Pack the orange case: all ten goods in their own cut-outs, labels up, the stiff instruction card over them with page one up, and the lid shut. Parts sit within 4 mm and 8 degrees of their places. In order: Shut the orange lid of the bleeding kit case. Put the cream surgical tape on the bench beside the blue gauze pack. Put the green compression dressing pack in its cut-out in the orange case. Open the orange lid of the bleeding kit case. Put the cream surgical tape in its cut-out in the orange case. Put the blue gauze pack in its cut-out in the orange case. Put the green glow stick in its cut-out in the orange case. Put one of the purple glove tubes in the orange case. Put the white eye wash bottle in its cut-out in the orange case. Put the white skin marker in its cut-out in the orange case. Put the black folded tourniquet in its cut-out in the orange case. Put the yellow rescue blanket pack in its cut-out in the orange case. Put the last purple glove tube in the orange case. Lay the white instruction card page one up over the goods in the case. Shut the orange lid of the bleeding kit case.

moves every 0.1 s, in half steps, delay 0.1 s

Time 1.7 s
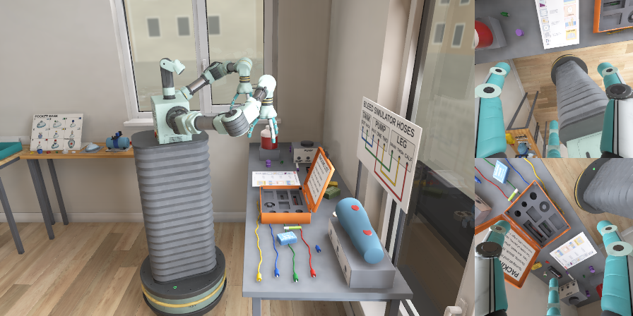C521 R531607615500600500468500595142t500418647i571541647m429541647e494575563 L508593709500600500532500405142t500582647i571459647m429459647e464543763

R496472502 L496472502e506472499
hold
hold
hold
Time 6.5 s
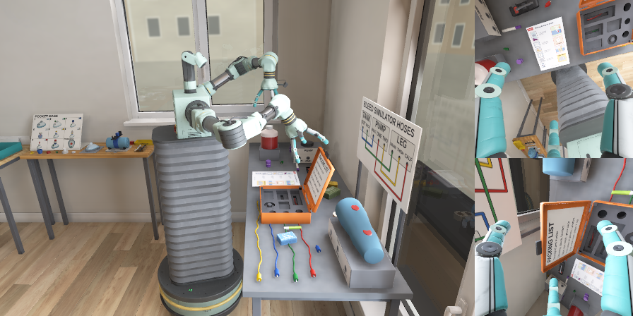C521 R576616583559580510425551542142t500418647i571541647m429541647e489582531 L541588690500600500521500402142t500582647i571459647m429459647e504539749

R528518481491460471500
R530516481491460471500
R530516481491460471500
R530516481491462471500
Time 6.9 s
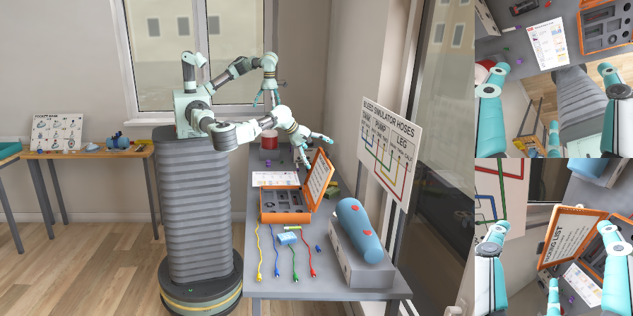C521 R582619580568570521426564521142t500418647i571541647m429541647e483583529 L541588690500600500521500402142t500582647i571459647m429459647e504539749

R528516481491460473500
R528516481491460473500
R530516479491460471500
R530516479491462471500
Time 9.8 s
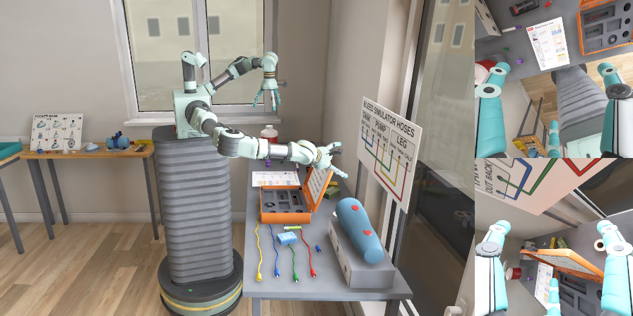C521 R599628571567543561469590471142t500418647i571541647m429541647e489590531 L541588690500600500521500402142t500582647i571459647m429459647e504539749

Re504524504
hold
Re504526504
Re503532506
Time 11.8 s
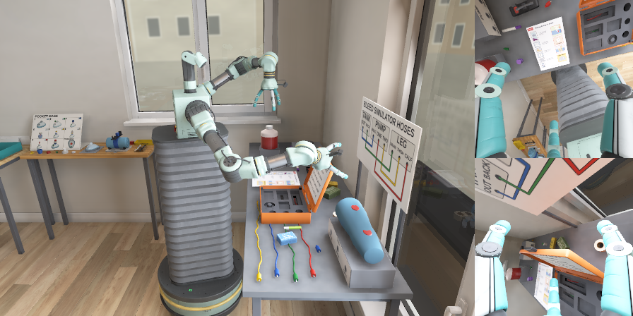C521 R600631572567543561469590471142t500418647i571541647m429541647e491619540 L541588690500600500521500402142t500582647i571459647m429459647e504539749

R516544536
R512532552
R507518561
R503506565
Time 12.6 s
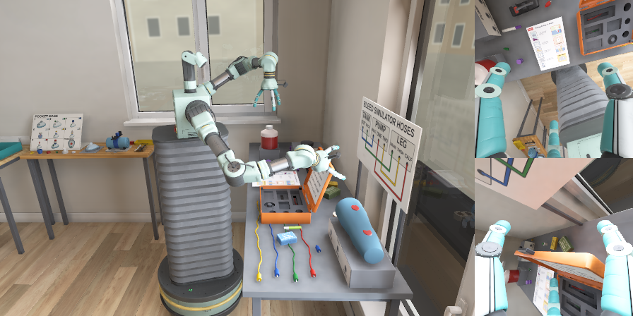C521 R599636586567542561469591471142t500418647i571541647m429541647e491625543 L541588690500600500521500402142t500582647i571459647m429459647e504539749

R437470505e455492473
R433470503502500500500e453492475
R431474506
R429478506
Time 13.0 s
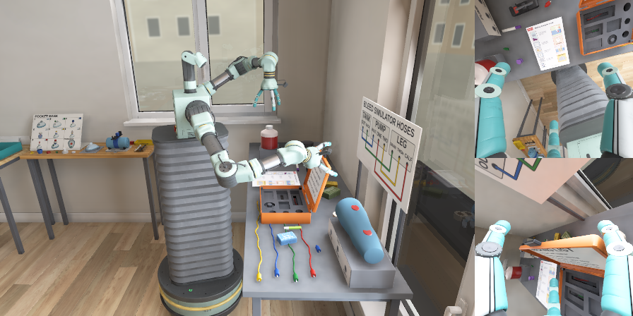C521 R590632586567542561469591472142t500418647i571541646m429541647e482623538 L541588690500600500521500402142t500582647i571459647m429459647e504539749

R429482508
R429488506
R427494506500498500500
R427502504500496500500
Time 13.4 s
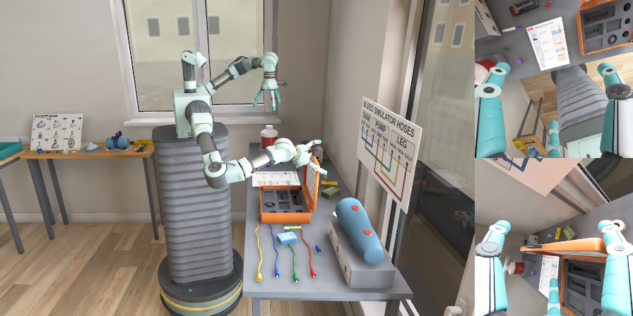C521 R578630586567542561469591472142t500418647i572541646m429541647e472622535 L541588690500600500521500402142t500582647i571459647m429459647e504539749

R427506506500494500500i499500501
R431510504500492500500
R437510509498490498500
R443510520494486495500
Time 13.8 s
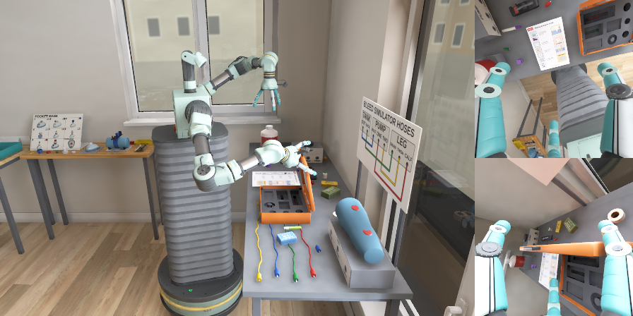C521 R567632587565542563470591470142t500418647i571541647m429541647e462625534 L541588690500600500521500402142t500582647i571459647m429459647e504539749

R450508533489484491500
R453510541487480487500
R451514545487480487500i500500499
R449522543489480487500
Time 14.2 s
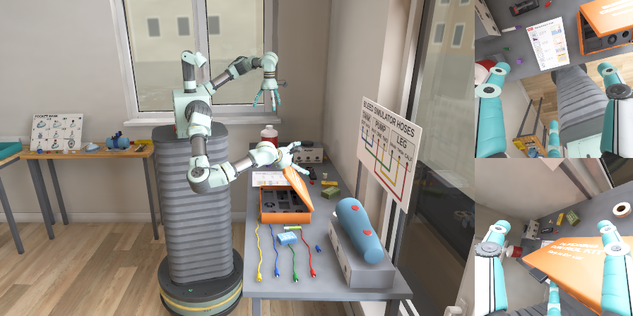C521 R558634594561542568481590461142t500418647i570541647m428542646e457627535 L541588690500600500521500402142t500582647i571459647m429459647e504539749

R445532538489482489500
R446540534489482489500
R446546532489482487500
R448550530489482487500m501499501
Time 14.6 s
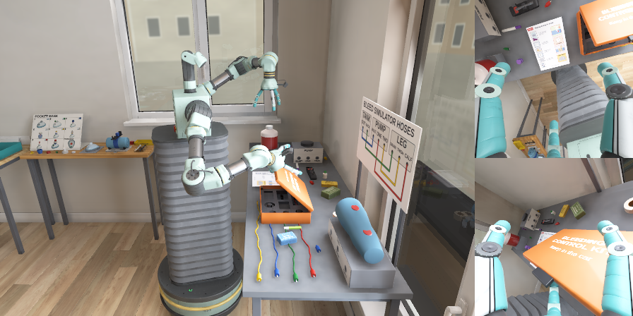C521 R549642599556542571491588454142t500418647i571541646m428542646e451631536 L541588690500600500521500402142t500582647i571459647m429459647e504539749

R451552529489482487500
R455552525489482487500m502498501
R457552523489482487500
R462554520491482487500
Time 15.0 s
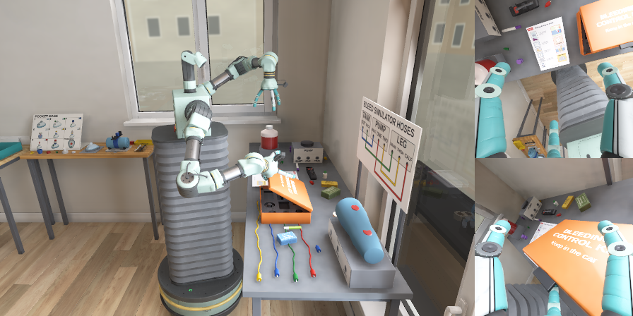C521 R542651603552542574503586449142t500418647i571541646m429541647e444634539 L541588690500600500521500402142t500582647i571459647m429459647e504539749

R466554518491484487500
R468554515493486489500
R471552511493486491500
R475548509495488491500
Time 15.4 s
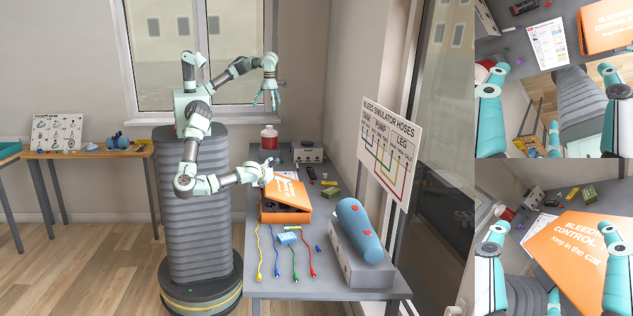C521 R537660605548542577514583446142t500418647i571541646m429541647e440637541 L541588690500600500521500402142t500582647i571459647m429459647e504539749

R479544508495488493500
R481540508497490494500
R485538506496492496500
R487534505496492496500m500498500
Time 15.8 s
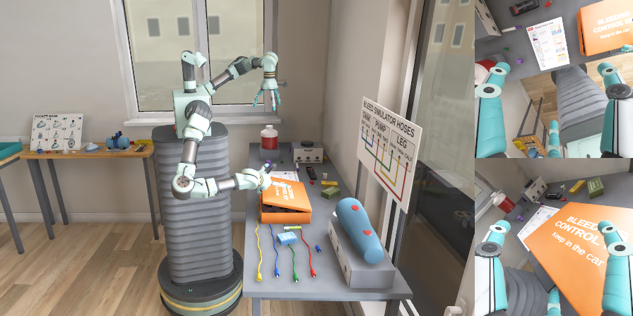C521 R534667606546542578519581445142t500418647i571541646m429541647e439639543 L541588690500600500521500402142t500582647i571459647m429459647e504539749

R489532505496494496500
R491530505498494496500m500499500
R491528505498494496500
R494524503
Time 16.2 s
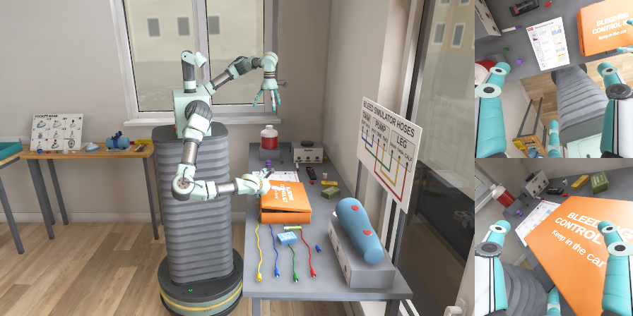C521 R533673607544542580523580445142t500418647i571541646m429540646e438641545 L541588690500600500521500402142t500582647i571459647m429459647e504539749

R496520504498496498500
R498514502498496498500
R498510504
R498508504498498498500e505510507
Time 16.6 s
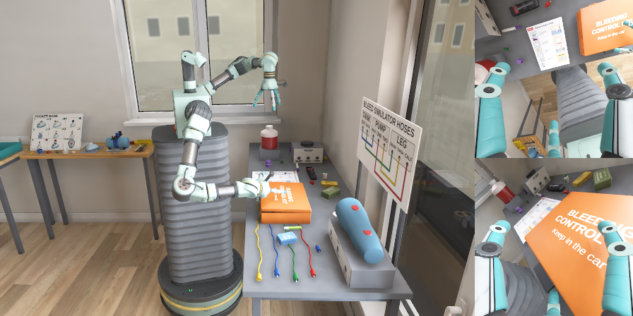C521 R533676607542542580526579445142t500418647i571541646m429540646e439642546 L541588690500600500521500402142t500582647i571459647m429459647e504539749

R498508504496498498500m500500501e503510506
R496508504496498496500
R496506504m501500501
R496506504498498496500
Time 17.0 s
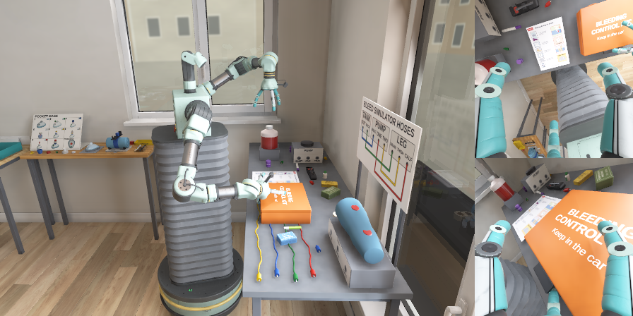C521 R532678607542542580528578444142t500418647i571541646m428541647e439643547 L541588690500600500521500402142t500582647i571459647m429459647e504539749

R496506504m502499501
R498506504498498496500
R490504501m501500500
R476500495
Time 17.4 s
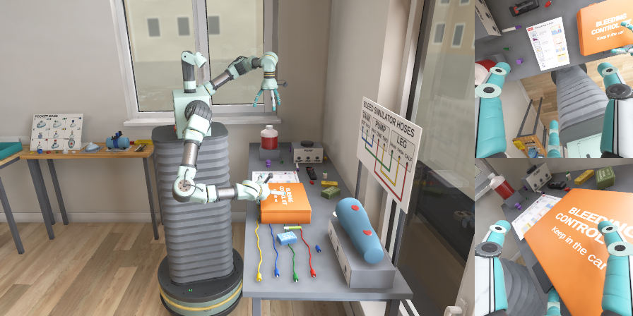C521 R532679608542542580530577444142t500418647i571541646m429540647e438644547 L541588690500600500521500402142t500582647i571459647m429459647e504539749

R457488489498500498500
R439470485
R429448484e435464491
R431428484e435462491
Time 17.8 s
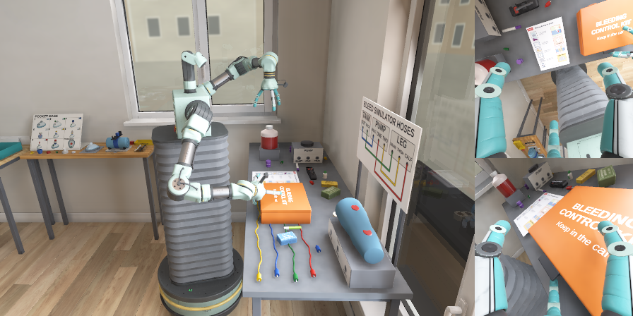C521 R524676605543542580530577443142t500418647i571541646m429541647e430640546 L541588690500600500521500402142t500582647i571459647m429459647e504539749

R441418485e445462492
R451422488
R463438492
R476462497 L498498502
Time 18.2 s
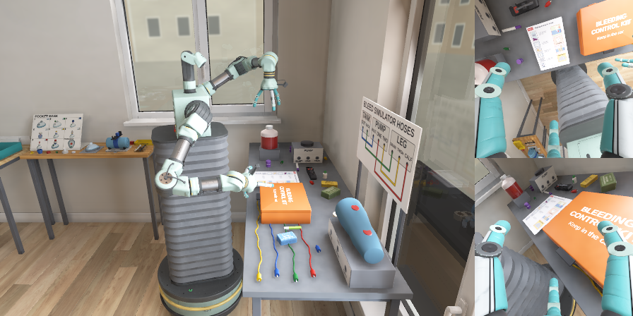C521 R515663603543543580530576443142t500418647i571541646m429541647e421633545 L541588690500600500521500402142t500582647i571459647m429459647e504539749

hold
R496492502
hold
hold
R501498506494492499500
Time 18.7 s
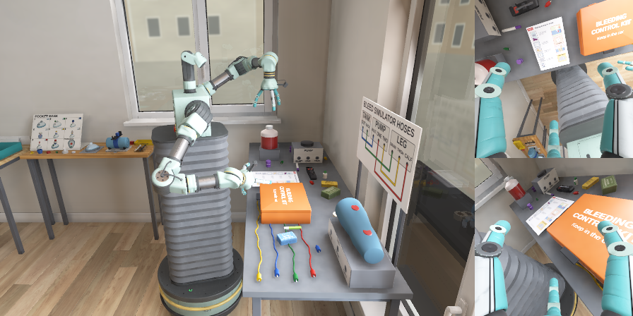C521 R514661603542542580530577443142t500418647i571541646m429541647e419632545 L541588690500600500521500402142t500582647i571459647m429459647e504539749

R503498512488486497500
R506498521479476494500
R507498527475470493500
R511498531471466491500
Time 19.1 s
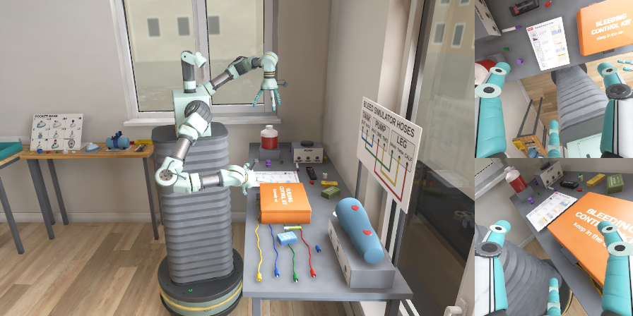C521 R515662606533550580541569440142t500418647i571541646m429541647e426629540 L541588690500600500521500402142t500582647i571459647m429459647e504539749

R510498533469464490500
R510500533467464490500
R508500533467464490500
R508500535469464490500
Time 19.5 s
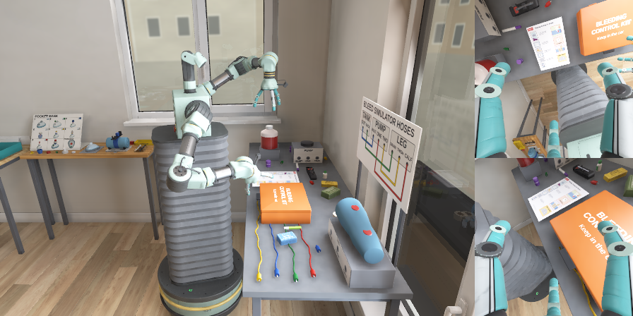C521 R517663610521561576555557439142t500418647i571541646m429541647e442623533 L541588690500600500521500402142t500582647i571459647m429459647e504539749

R508500535469464490500
R508498537469464490500
R508498535469464490500
R508500533469466490500e612468502
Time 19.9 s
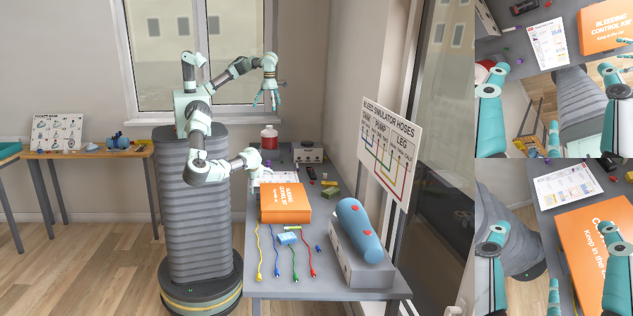C521 R518664617509575566572541444142t500418647i571541646m429541647e461614529 L541588690500600500521500402142t500582647i571459647m429459647e504539749

R509500531469466490500e599498517
R509500531469466490500e591526530
R506498533469464490500
R508498535467464490500
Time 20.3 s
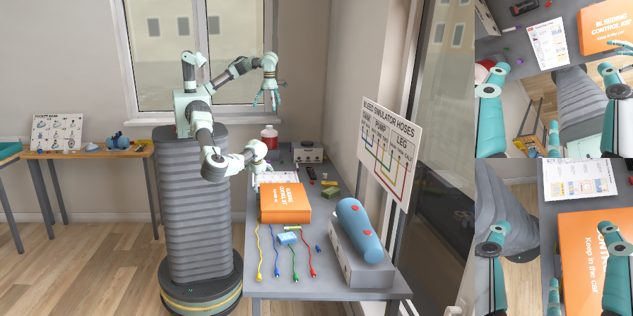C521 R519664621502584554583529452142t500418647i571541646m429541647e476615533 L541588690500600500521500402142t500582647i571459647m429459647e504539749

R508498537467464490500
R510498537467464490500
R510498537469464490500
R510498537469464490500
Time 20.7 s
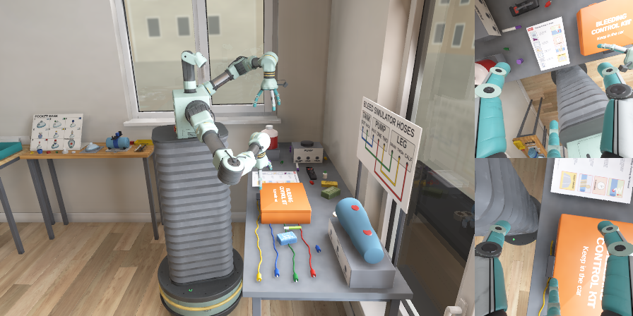C521 R521665626497593537593516466142t500418647i571541646m429541647e492622542 L541588690500600500521500402142t500582647i571459647m429459647e504539749

R508500537469464490500
R506500537467464490500
R506500537467464490500
R506500537469464490500
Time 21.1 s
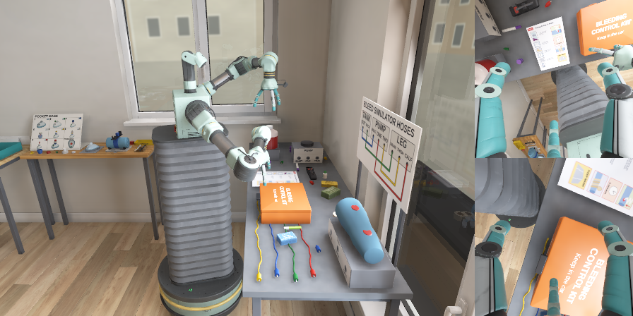C521 R523666632497599517599505487142t500418647i571541646m429541647e508623554 L541588690500600500521500402142t500582647i571459647m429459647e504539749

R506500537471466491500
R505500531473470493500e575470569
R503500527479476494500e564462557
R502498516484484496500
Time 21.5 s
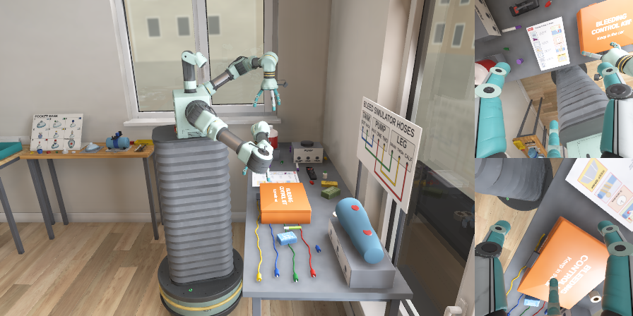C521 R524666636499600503600501502142t500418647i571541646m429541647e520618566 L541588690500600500521500402142t500582647i571459647m429459647e504539749

hold
hold
hold
hold
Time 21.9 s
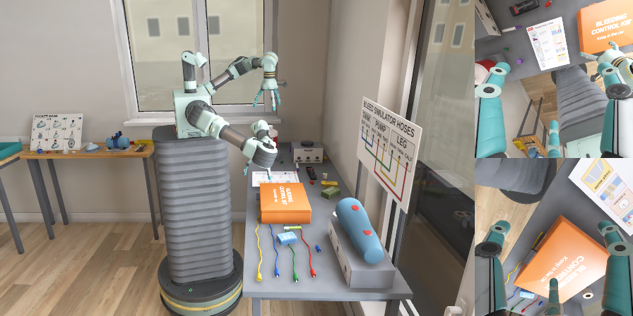C521 R524666637500600500600500505142t500418647i571541646m429541647e523616568 L541588690500600500521500402142t500582647i571459647m429459647e504539749

hold
B500499498
B500496489
B500492476
